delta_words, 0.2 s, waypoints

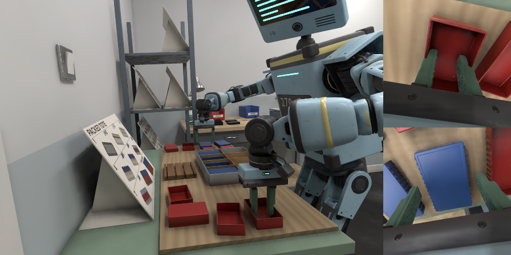R 65 290 1281, 1 100 0, -100 1 -4, 83. L 167 311 534, 0 100 0, -100 0 -8, 30. Base. Camera 344, -1 16 99, 100 5 0

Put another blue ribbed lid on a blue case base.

R down 2 L right 0
